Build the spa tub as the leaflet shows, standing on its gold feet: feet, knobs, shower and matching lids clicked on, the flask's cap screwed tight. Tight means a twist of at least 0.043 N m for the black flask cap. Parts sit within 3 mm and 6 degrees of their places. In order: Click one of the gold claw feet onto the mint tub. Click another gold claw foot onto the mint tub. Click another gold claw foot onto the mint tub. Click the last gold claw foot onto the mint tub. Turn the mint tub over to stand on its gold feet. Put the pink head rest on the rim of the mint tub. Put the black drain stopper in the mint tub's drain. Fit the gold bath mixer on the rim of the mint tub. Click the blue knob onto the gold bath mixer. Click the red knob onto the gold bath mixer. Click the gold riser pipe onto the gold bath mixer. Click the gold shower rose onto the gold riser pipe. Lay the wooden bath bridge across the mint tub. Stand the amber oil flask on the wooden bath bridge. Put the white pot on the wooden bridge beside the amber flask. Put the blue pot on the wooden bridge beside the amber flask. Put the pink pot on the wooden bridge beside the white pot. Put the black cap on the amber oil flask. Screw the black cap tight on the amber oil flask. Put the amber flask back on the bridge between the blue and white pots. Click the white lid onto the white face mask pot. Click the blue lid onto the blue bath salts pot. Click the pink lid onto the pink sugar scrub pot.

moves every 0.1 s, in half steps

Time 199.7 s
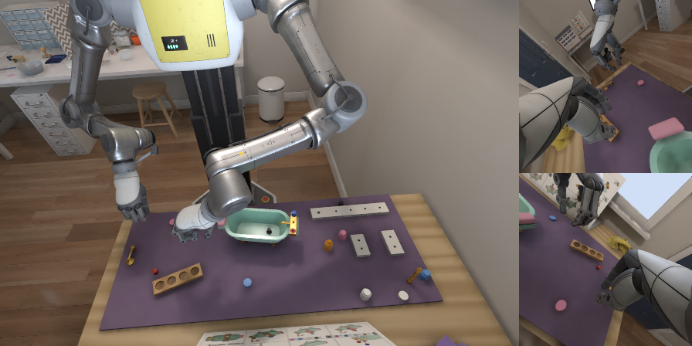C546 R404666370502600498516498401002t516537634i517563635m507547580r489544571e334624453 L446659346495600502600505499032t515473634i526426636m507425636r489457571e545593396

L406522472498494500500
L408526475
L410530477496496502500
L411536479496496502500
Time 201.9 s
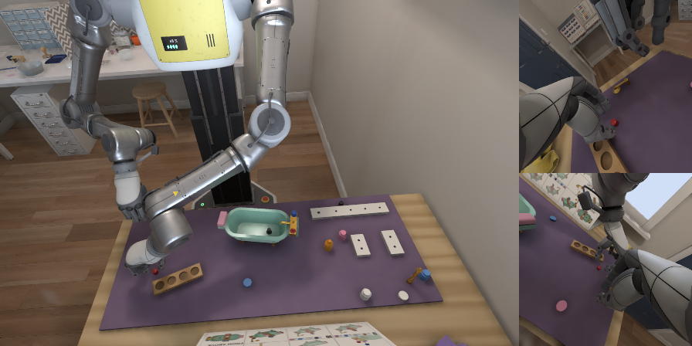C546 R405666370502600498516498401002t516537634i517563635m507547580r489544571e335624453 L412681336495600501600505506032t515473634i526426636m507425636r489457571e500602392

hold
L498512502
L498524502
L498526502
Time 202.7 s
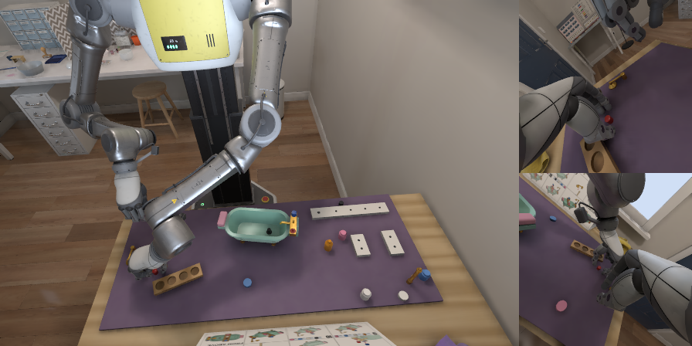C546 R405666370502600498516498401002t516537634i517563635m507547580r489544571e335624453 L411687336495600501600505506032t515473634i526426636m507425636r489457571e494603393

L500502502
hold
hold
hold
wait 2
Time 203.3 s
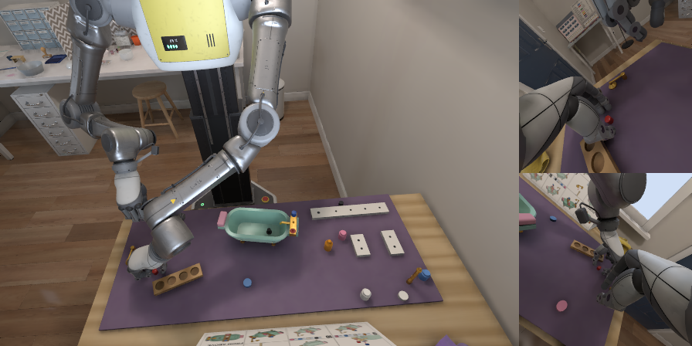C546 R405666370502600498516498401002t516537634i517563635m507547580r489544571e335624453 L411687336495600501600505506032t515473634i526426636m507425636r489457571e493603393

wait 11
Lt500498500i500503500m500502500
Lt501495500i500506500m500505500
Li500507500m500505500
Lt501495500i499507500m500506500
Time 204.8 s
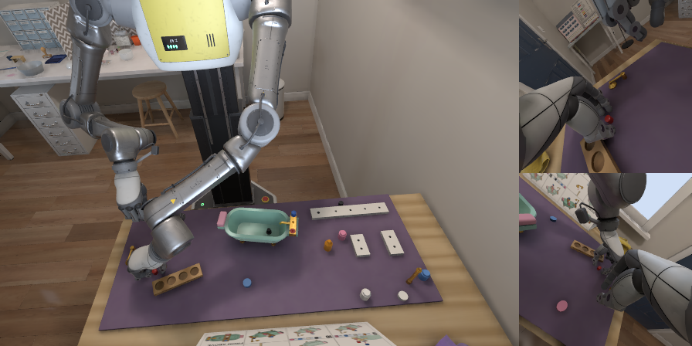C546 R405666370502600498516498401002t516537634i517563635m507547580r489544571e335624453 L411687336495600501600505506026t515472635i526431636m507429636r489457571e494603393

L502502504t501494500i499507500m500506500
Li500507500m500506500
L502502504t501493500i500507500m500506500
Lt501492499i500507499m500506499
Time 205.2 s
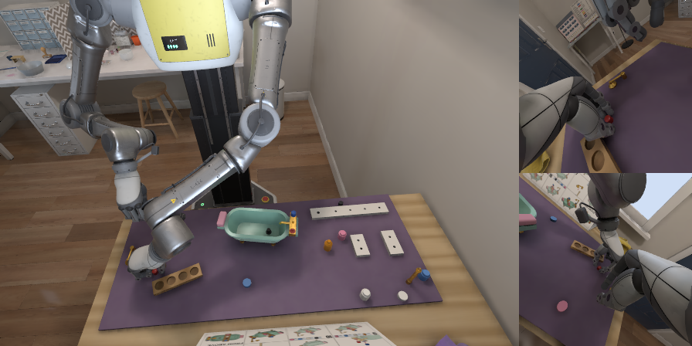C546 R405666370502600498516498401002t516537634i517563635m507547580r489544571e335624453 L411687336495600500600505506016t515469635i526439636m507436636r489457571e494603393

Lt501491499i500506499m500506499
Lt502491499m500505500
Lt502491499m500504500
Lt501492498m500501499
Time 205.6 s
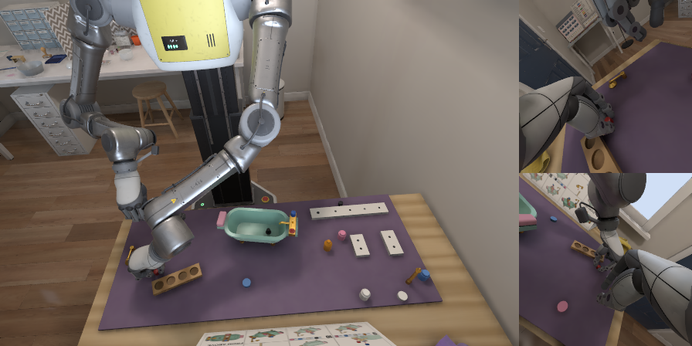C546 R405666370502600498516498401002t516537634i517563635m507547580r489544571e335624453 L411687336495600500600504506008t516467636i526444635m507441636r489457571e494603393

Lt501488497i499503499m500502498r500500498
Lt502484495i498505498m499505497r500500497
Lt502485495r500500497
Lt502485495i499506498m499507497r500500497
Lt501486496r500500497
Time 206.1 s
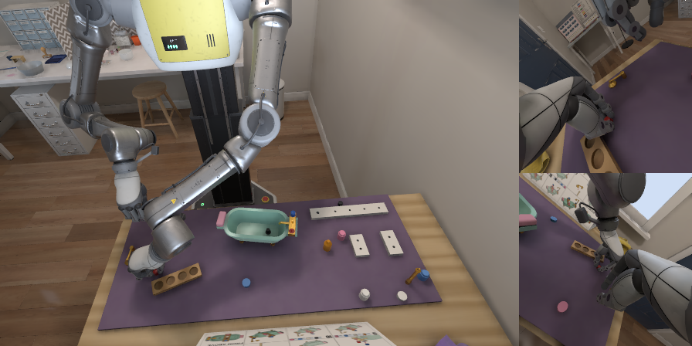C546 R405666370502600498516498401002t516537634i517563635m507547580r489544571e335624453 L411688336495600501600505506005t516465635i525445635m506441635r489457568e494603393

Lt501486496r500500497
Lt501486496i498504498r500499497
Lt501486496r500499497
Lt501486496r500499497
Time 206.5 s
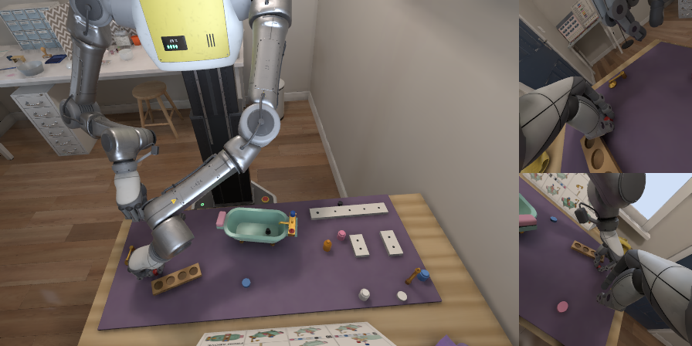C546 R405666370502600498516498401002t516537634i517563635m507547580r489544571e335624453 L411688336495600500600505506005t516465634i525446635m506441635r489456564e494603393

Lt501486496r500499497
Lt500486497
Lt500486497r500499498
Lt500486497r500498499
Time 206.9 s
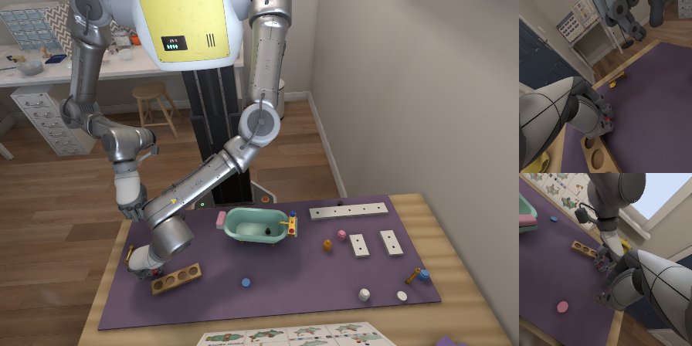C546 R405666370502600498516498401002t516537634i517563635m507547580r489544571e335624453 L411687336495600500600505506005t516464635i525446635m506441635r489454561e494603393

Lt500487496
Lt500487496
Lt500487496
L502500504t499487496
L502494504t499487496
L504484502t499487496m500508496
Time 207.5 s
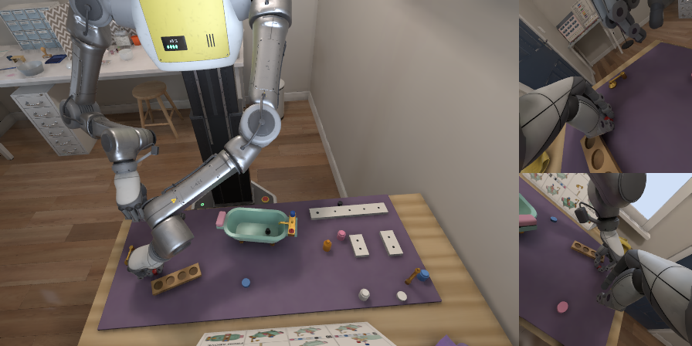C546 R405667370502600498516498401002t516537634i517563635m507547580r489544571e335624453 L411687336495600501600505506005t516464635i525446635m506441635r489453560e494603393

L504474502t499487496
L508460505t499487496e531488486
L519448508t499487496e549484484
L535438509t498487496
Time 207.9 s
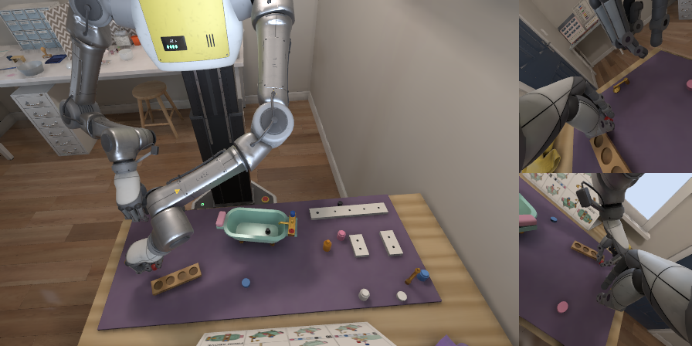C546 R405666370502600498516498401002t516537634i517563635m507547580r489544571e335624453 L414678337495600500600505506005t516464635i525446635m506441635r489453560e502601391

L557434513t498487496i499504499
L577436516t498487496
L591442517t498487496
L599448518t498487496
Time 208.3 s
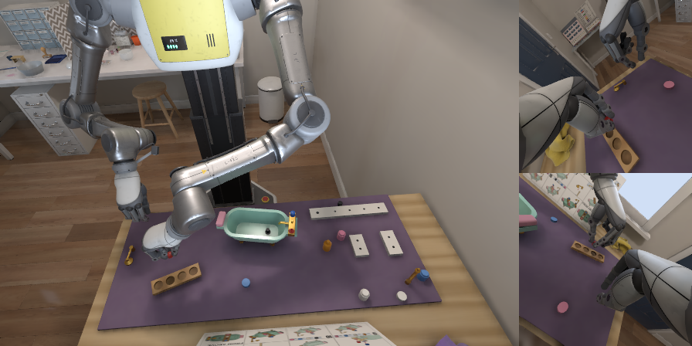C546 R405666370502600498516498401002t516537634i517563635m507547580r489544571e335624453 L430665339495600499600505506004t516464635i525446635m506441635r489453560e523599391

L603456520t498487496
L607464521t498487496
L607468519502502500500t497487496
L609472521t497488496
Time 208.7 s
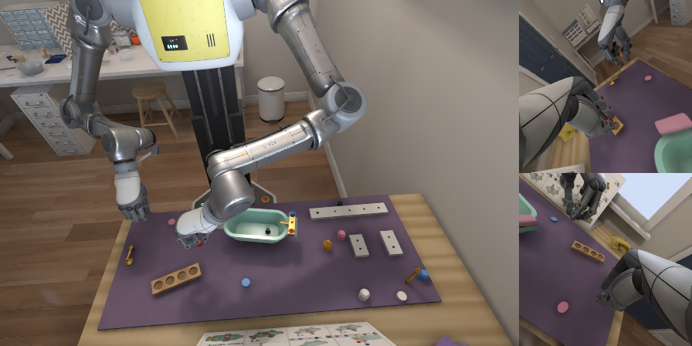C546 R405666370502600498516498401002t516537634i517563635m507547580r489544571e335624453 L453657343494600499600506506004t516464635i525446635m506441635r489453560e545594397

L609476521t497488496e586466531
L611480521t497488496e582464535
L611482521t497487496e575466540
L609486521t497487496e569466544
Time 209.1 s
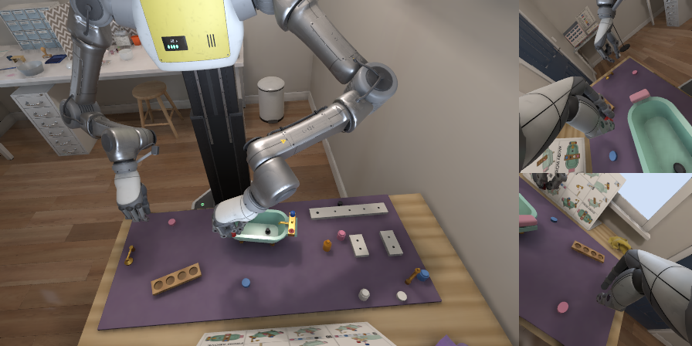C546 R405666370502600498516498401002t516537634i517563635m507547580r489544571e335624453 L476653347494600500600506506004t516464635i525446635m506441635r489453560e564587405

L611490523t497488496
L611492523t497488496
L611496521t496488496
L607502519t496488496
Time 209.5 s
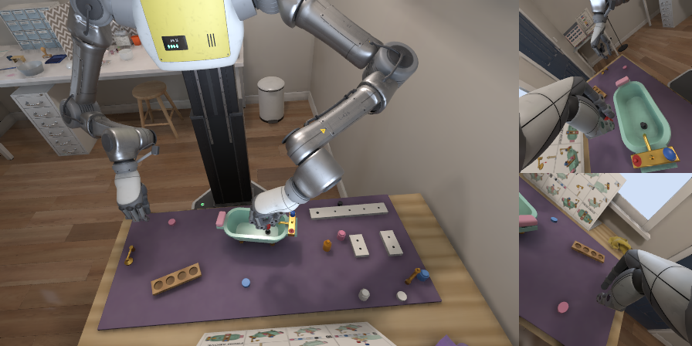C546 R405666370502600498516498401002t516537634i517563635m507547580r489544571e335624453 L500652352494600500600506506004t516464635i525446635m506441635r489453560e577580417

L597510516t496488496
L579516512t496488496
L554524508t496488496
L530526506t496488497
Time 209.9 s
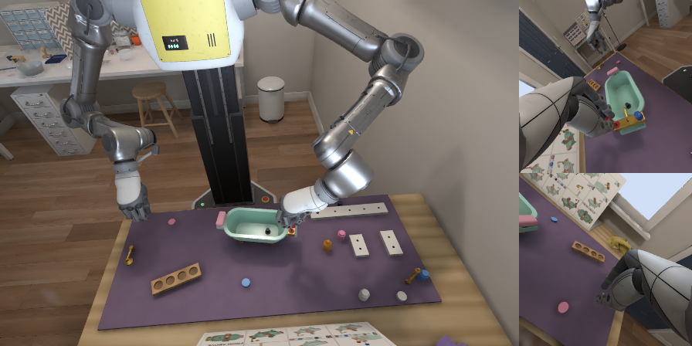C546 R405666370502600498516498401002t516537634i517563635m507547580r489544571e335624453 L515656354494600500600506506004t516464634i525446635m506441635r489453560e583578424

L510522505t496488497
L502516504t496487497
L500508502t496487496
L498502502t496487496
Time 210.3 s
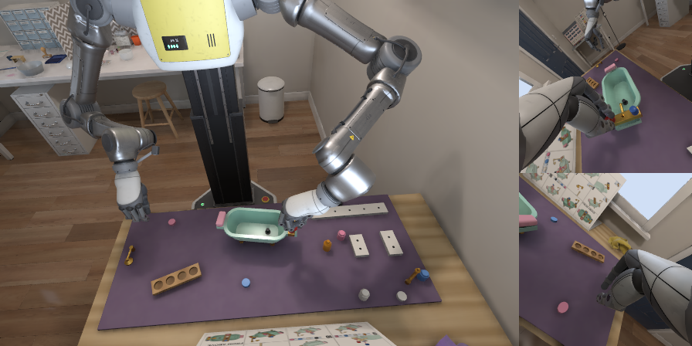C546 R405666370502600498516498401002t516537634i517563635m507547580r489544571e335624453 L516659354494600500600506506004t516464635i525446635m506441635r489453560e583580425

L498500502t496488496
Lt496488496
Lt496488496
Lt496488496
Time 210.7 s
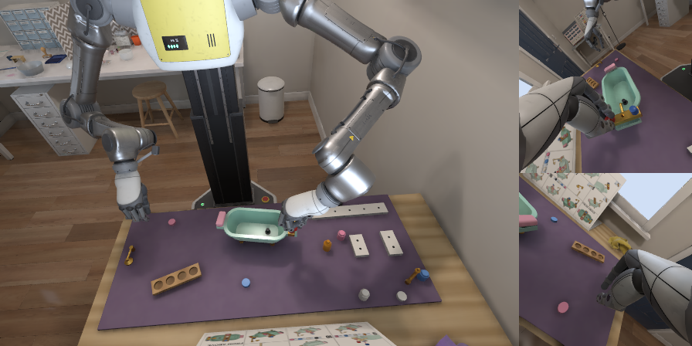C546 R405666370502600498516498401002t516537634i517563635m507547580r489544571e335624453 L516660354495600500600505506004t516464635i525446635m506441635r489453560e582580424

Lt496488497m500508496
Lt496488497
Lt496487497
Lt496487496
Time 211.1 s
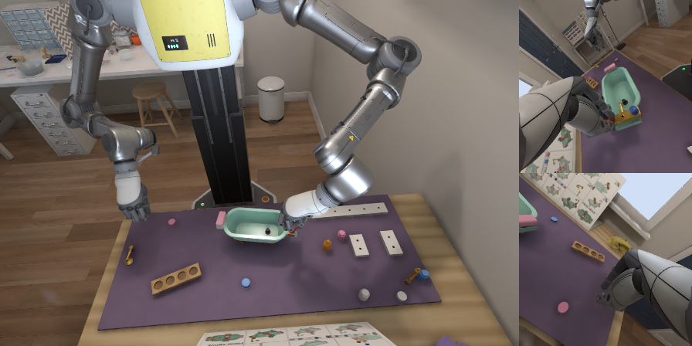C546 R405666370502600498516498401002t516537634i517563635m507547580r489544571e335624453 L516660354495600500600505506004t516464635i525446635m507441635r489453560e582580424

Lt496487496
Lt496487496i499503499
L496498502t496487496m500507497
Lt496487496
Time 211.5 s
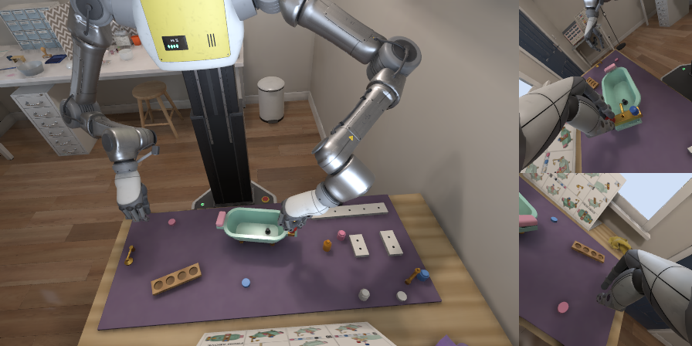C546 R405666370502600498516498401002t516537634i517563635m507547580r489544571e335624453 L515660354495600500600505506004t516464635i525446635m507441635r489453560e582580424

Lt496488496
L498498502t496488496
Lt496488496
L498498502t496487496
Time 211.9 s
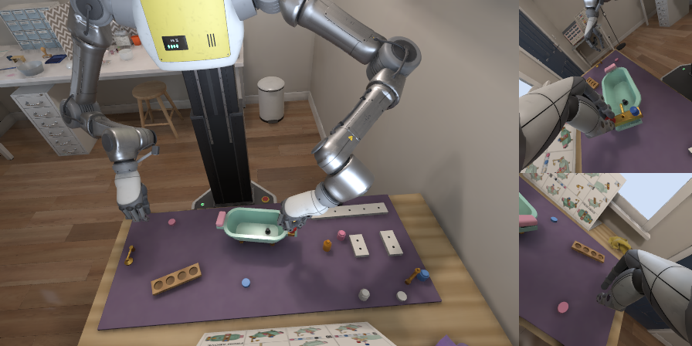C546 R405666370502600498516498401002t516537634i517563635m507547580r489544571e335624453 L515660354495600500600505506005t516464635i525446635m507441635r489453560e582580424

L494498502t496487496
L488498501t496487496
L488498501500500498500t496488496
Lt496488496m499508496
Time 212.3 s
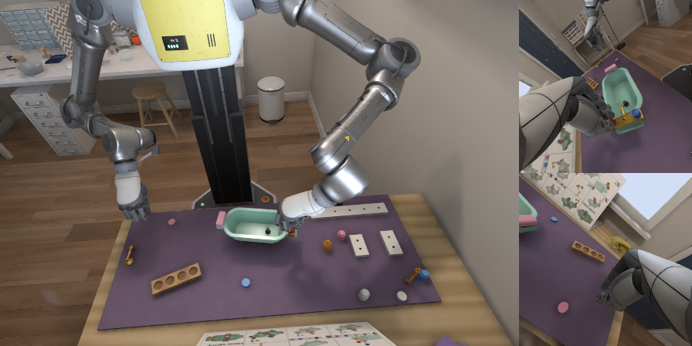C546 R405666370502600498516498401002t516537634i517563635m507547580r489544571e335624453 L513660354495600501600505506005t516464635i525446635m507441635r489453560e582580424

L498496502t496488496
Lt497487496
Lt497487496
Lt497487496i500502499
Lt497487496
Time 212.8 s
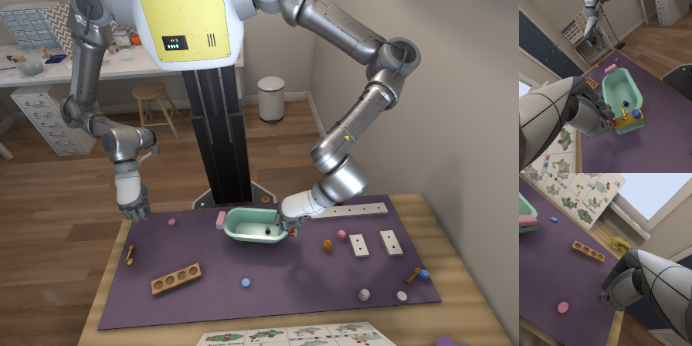C546 R405666370502600498516498401002t516537634i517563635m507547580r489544571e335624453 L513659354495600501600505506004t516464635i525446635m507441635r489453560e582580423

Lt497487496
Lt497488496
Lt497488496
Lt497488496
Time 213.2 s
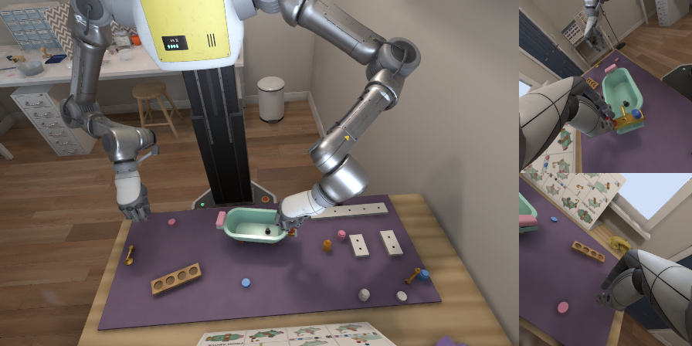C546 R405666370502600498516498401002t516537634i517563635m507547580r489544571e335624453 L513659354495600501600505506004t516464635i526446635m507441635r489453560e582580423

L500502502t497488496
L500504502t497488497
L498504502t497488497e498498494
Lt497488497
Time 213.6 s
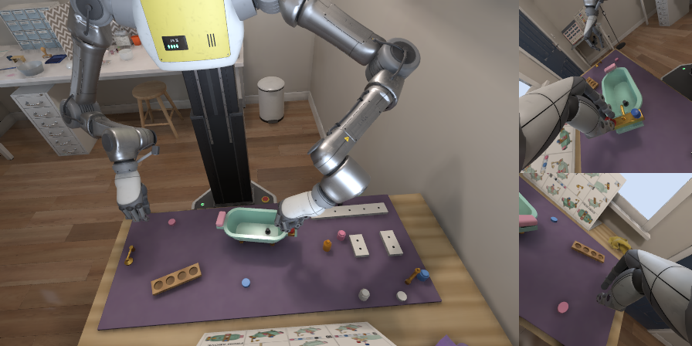C546 R405666370502600498516498401002t516537634i517563635m507547580r489544571e335624453 L513660354495600501600505506004t516464635i526446635m507441635r489453560e582580423

Lt497488496
L500500502t497488496
Lt497488496
L500500504t497488496
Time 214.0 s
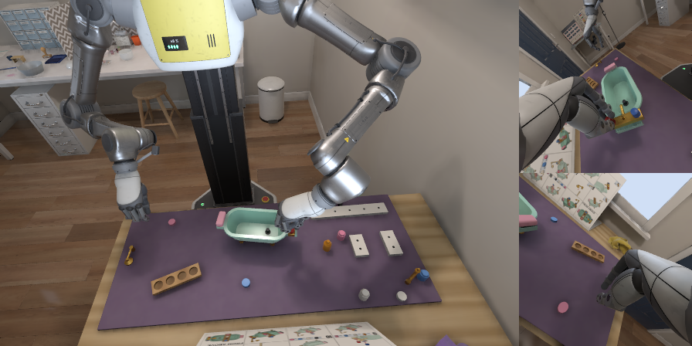C546 R405666370502600498516498401002t516537634i517563635m507547580r489544571e335625453 L513661354495600501600505506004t516464635i526446635m507441635r489453560e582580423

L498500504t497488496
L496500502t497488496
Lt497488497
Lt497488497
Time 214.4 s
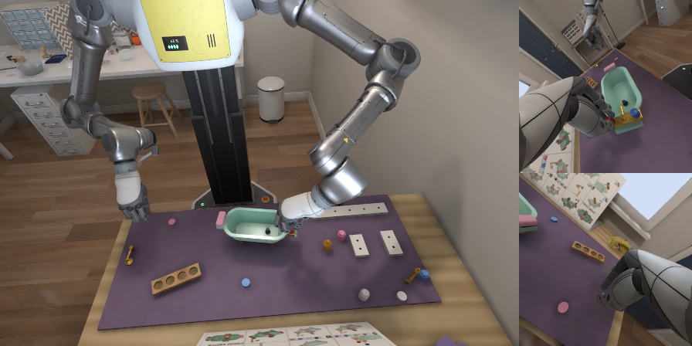C546 R405666370502600498516498401002t516537634i517563635m507547580r489544571e335625453 L513661354495600501600505506004t516464634i526446635m507441635r489453560e581580423

L500498502t497488496
Lt497488496m499509495
Lt497488496
Lt497488497m499508496
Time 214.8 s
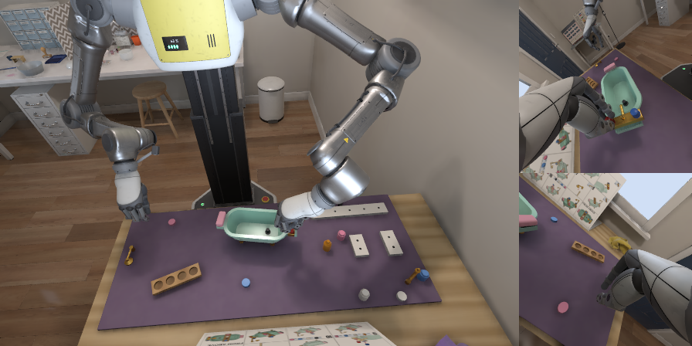C546 R405666370502600498516498401002t516537634i517563635m507547580r489544571e335625453 L513661354495600501600505506004t516464635i526446635m507441635r489453560e582580423

Lt497488496
L500502502t497488496
L498506502t497488496m500508496
L498506502t497488497
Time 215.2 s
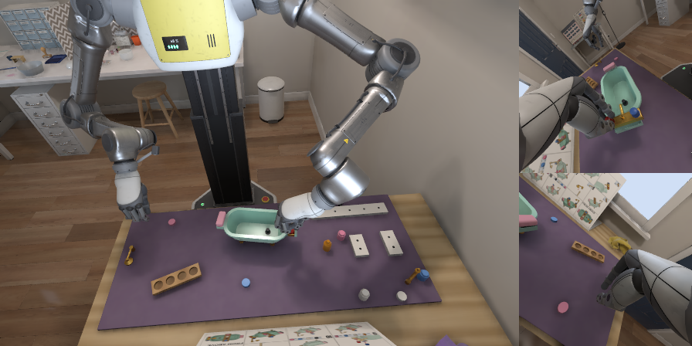C546 R405666370502600498516498401002t516537634i517563635m507547580r489544571e335625453 L513662354495600501600505506004t516464634i526446635m506441635r489453560e581581423

L500504502t497488497
L500504502t497488496m500507496
Lt497487496
Lt497487496
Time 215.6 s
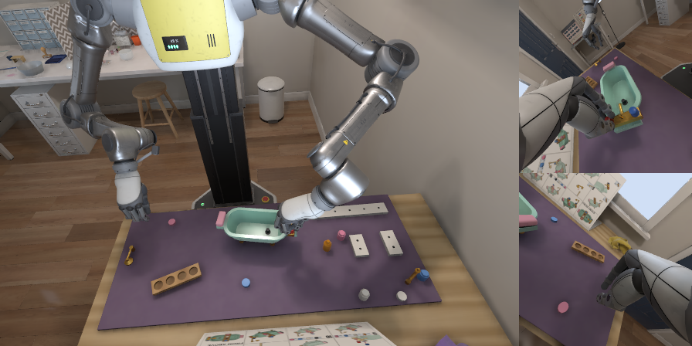C546 R405666370502600498516498401002t516537634i517563635m507547580r489544571e335625453 L513663354495600500600505506004t516464635i526446635m507441634r489453560e581581423

Lt497487496m499507497
L498502504t497487496
Lt497487496
Lt497487496m499508496
Lt497487496
Lt497487496
L498498502t497487497m500508497
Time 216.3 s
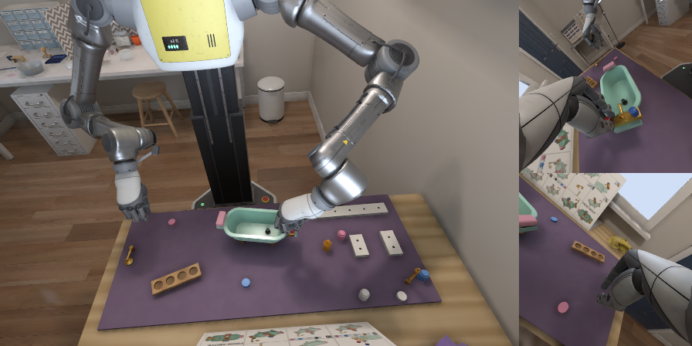C546 R405666370502600498516498401002t516537634i517563635m507547580r489544571e335625453 L513663354495600500600505506004t516464635i526446635m506441634r489453560e581581423

L498494502t497487496
L498494502t497487496
L500494502t497487496
Lt497488496i499503499m499508496
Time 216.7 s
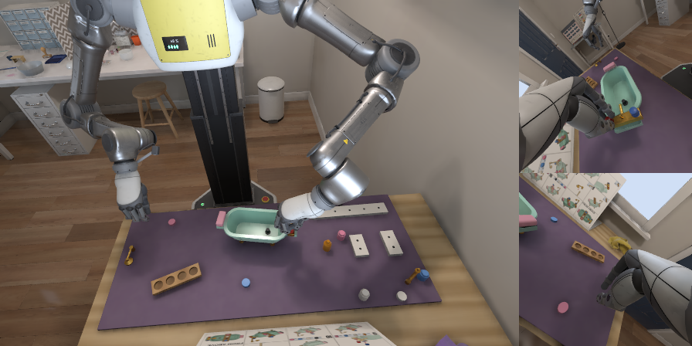C546 R405666370502600498516498401002t516537634i517563635m507547580r489544571e335625453 L513662354495600501600505506004t516464635i526446635m507441635r489453560e581581423

Lt497488496
Lt497488496
Lt497488497
Lt497488497
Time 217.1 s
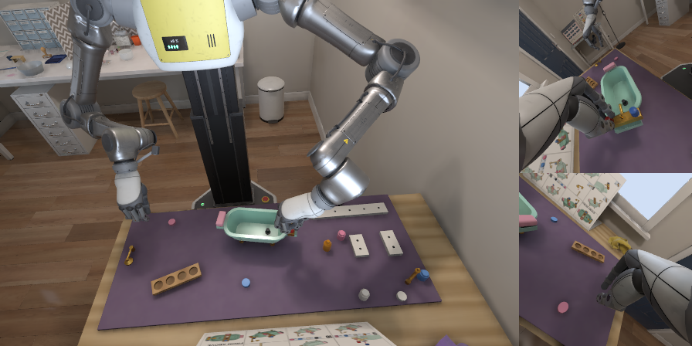C546 R405666370502600498516498401002t516537634i517563635m507547580r489544571e335625453 L513662354495600501600505506004t516464635i526446635m506441635r489453560e581581423

Lt497488497
Lt497488496
Lt497488496
R500498502 Lt497490497m500507497
R502490502 L498500502t499496499i500501500m500503499
